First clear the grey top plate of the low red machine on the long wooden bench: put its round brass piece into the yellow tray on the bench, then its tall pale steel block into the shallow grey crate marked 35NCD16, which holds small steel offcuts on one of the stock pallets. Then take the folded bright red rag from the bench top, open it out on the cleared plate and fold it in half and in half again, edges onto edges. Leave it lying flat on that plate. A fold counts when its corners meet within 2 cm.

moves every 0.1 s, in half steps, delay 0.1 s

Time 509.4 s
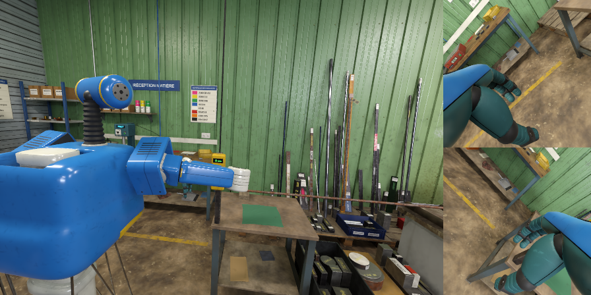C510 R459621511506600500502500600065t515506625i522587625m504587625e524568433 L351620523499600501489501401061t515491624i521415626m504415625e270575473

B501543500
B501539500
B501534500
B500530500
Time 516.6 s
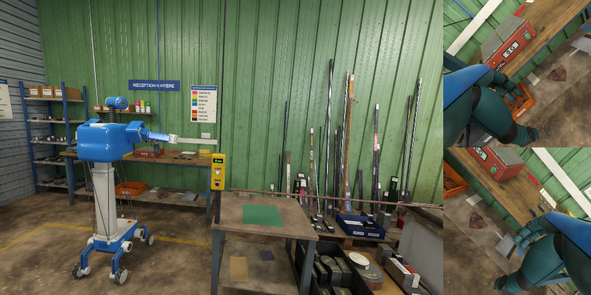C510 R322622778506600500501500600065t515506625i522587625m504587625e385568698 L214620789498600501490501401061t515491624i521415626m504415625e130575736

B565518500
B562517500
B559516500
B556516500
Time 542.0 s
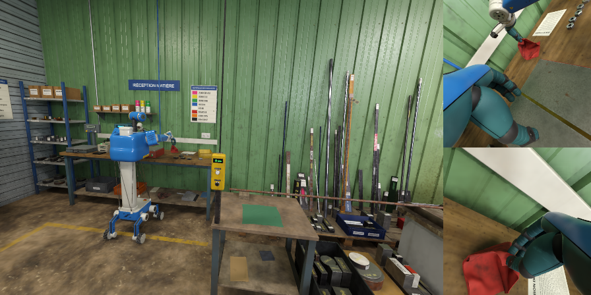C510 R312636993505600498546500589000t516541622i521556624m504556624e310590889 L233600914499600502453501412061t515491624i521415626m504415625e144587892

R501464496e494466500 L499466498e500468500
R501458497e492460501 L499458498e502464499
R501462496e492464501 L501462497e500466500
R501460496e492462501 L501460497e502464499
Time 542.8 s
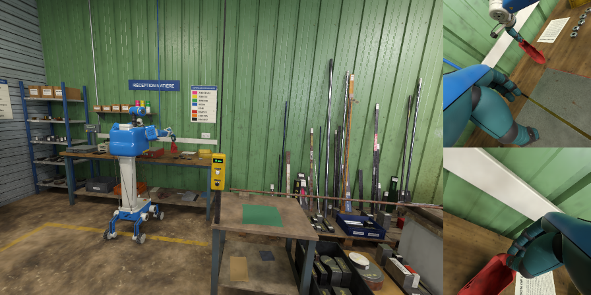C510 R312620993505600498546500589000t516541622i521555624m504556624e310574889 L233585915499600502453501412061t515491624i521415626m504415625e144571892

R501456496e492456501 L499454498e502460499
R501452496e494452500 L499452496e502456499
R501450496e494454500 L501454496e502458499
R500456494e494458502 L501456496e500458500
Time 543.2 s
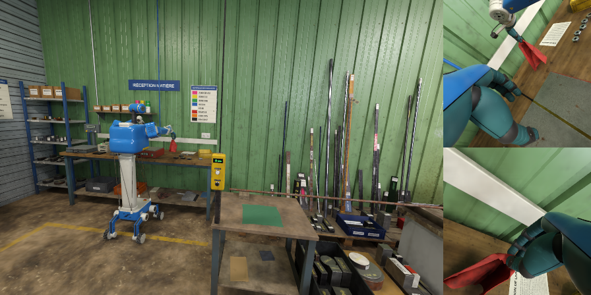C510 R312612994505600498546499589000t516541622i521555624m504556624e310566889 L233576915499600502453501412061t515491624i521415626m504415625e144563892

R500460494e494460502 L501458497e500462500
R501460496e494460500 L501460497e502464499
R501458496e492458501 L501458497e500462500
R501452496e492454501 L501452497e502456499
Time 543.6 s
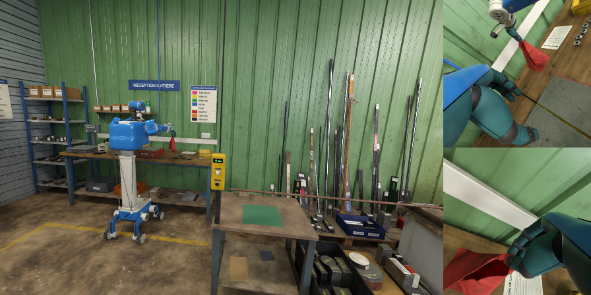C510 R312604993505600498546499589000t516541622i521555624m504556624e310558889 L233568914499600502453501412061t515491624i521415626m504415625e144555892

R501448496e492452501 L499450498e502456499
R500454494e494456502 L501456497e500460500
R500458494e494460502 L501458497e502462499
R501460496e492460501 L501460497e502464499
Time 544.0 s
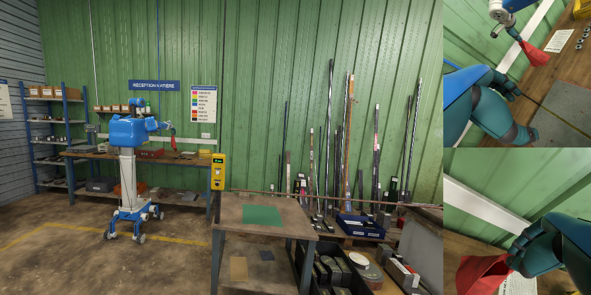C510 R312595994505600498546499589000t515541622i521555624m504556624e310549889 L233559915499600502453501412061t515491624i521415626m504415625e144546892

R501458496e492460501 L501460497e500462500
R501462496e492460501 L501464496e497464499
R500472494e492468501 L499472496e497470499
R501482496 L499482496
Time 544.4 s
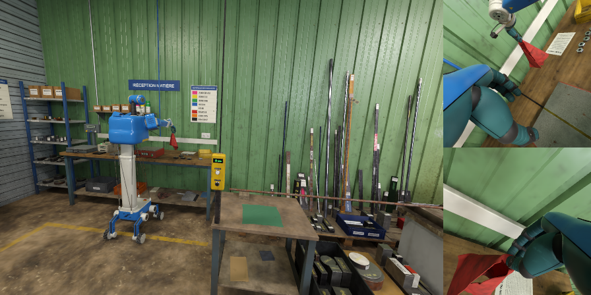C510 R312587994505600498546500589000t515541622i521555624m504556624e310541889 L233552915499600502453501412061t515491624i521415626m504415625e144538892

L501492497
hold
hold
hold
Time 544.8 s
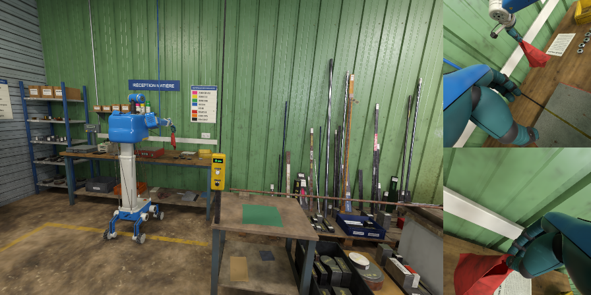C510 R312586994505600498546500589000t516541622i521555624m504556624e310539889 L233550914499600502453501412061t515491624i521415626m504415625e144536892

R502494493 L501496496
hold
Rm500498500
hold
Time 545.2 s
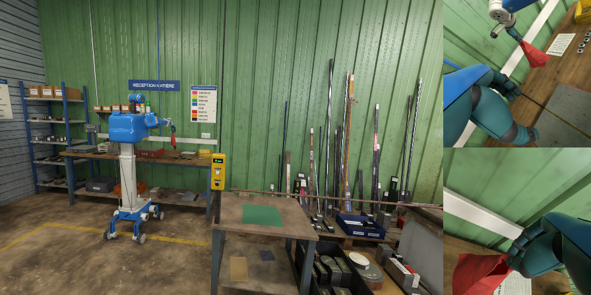C510 R312585994505600498546500589000t516541622i521555624m504556623e310539889 L233550914499600502453501412061t515491624i521415626m504415625e144536892

hold
Rt501510497m500498499
Ri500492498
hold
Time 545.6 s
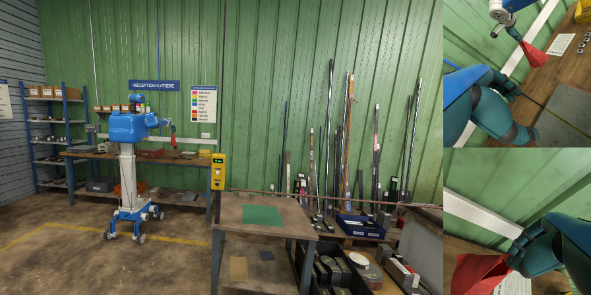C510 R312586994505600498546500589000t515541623i521555624m504555624e310539889 L233550915499600502453501412061t515491624i521415626m504415625e144536892

Rt501510496m500497499
Rt501511496i499491497
hold
Rt501512496
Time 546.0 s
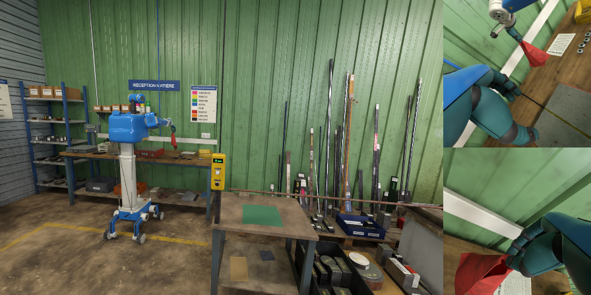C510 R312585994505600498546500589000t516541623i522555625m504554624e310539889 L233550914499600502453501412061t515491624i521415626m504415625e144536892

Rm500497499
hold
Ri499491496
Ri499490496m500497499
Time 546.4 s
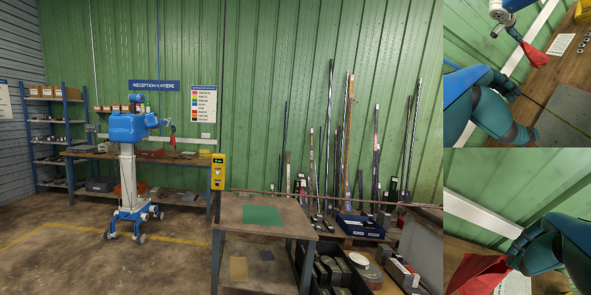C510 R312585994505600498546500589000t516541623i521555625m504554624e310539889 L233550915499600502453501412061t515491624i521415626m504415625e144536892

hold
hold
Rt501513495
hold
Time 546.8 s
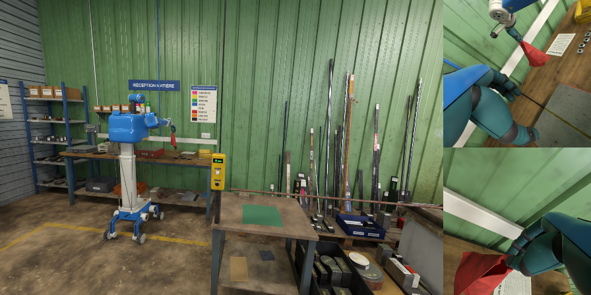C510 R312585994505600498546500589000t516541623i521555625m504553624e310539889 L233550914499600502453501412061t515491624i521415626m504415625e144536892

hold
hold
hold
hold
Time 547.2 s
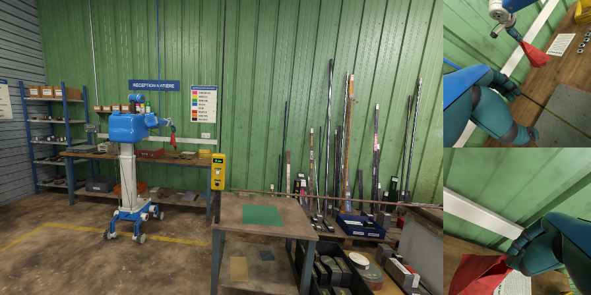C510 R312585994505600498546500589000t516541623i521555625m504553624e310539889 L233550914499600502453501412061t515491624i521415626m504415625e144536892

hold
hold
hold
hold
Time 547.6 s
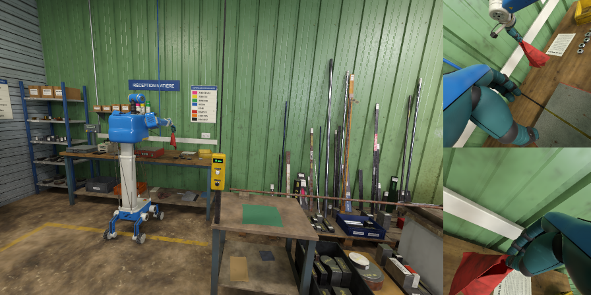C510 R312585994505600498546500589000t516541623i521555625m504553624e310539889 L233550914499600502453501412061t515491624i521415626m504415625e144536892

hold
hold
hold
hold
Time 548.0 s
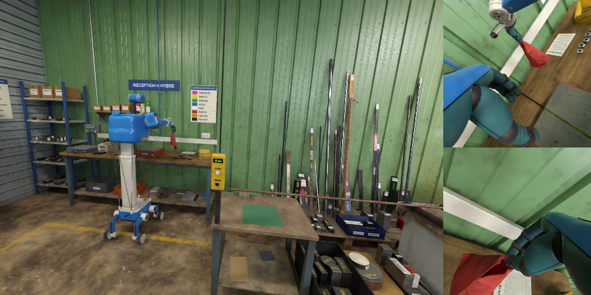C510 R312585994505600498546500589000t516541623i521555625m504553624e310539889 L233550914499600502453501412061t515491624i521415626m504415625e144536892

hold
hold
hold
hold
